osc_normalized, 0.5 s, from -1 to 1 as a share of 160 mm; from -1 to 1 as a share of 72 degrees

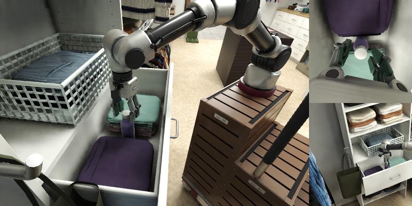R 436 640 929, 0 0 -100, 90 43 0, 60. Camera 11 855 1321, 62 -51 -59, -62 -78 3

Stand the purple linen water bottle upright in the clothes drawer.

[-0.009, -0.019, 0.361, 0.051, -0.015, 0.024, -0.07]
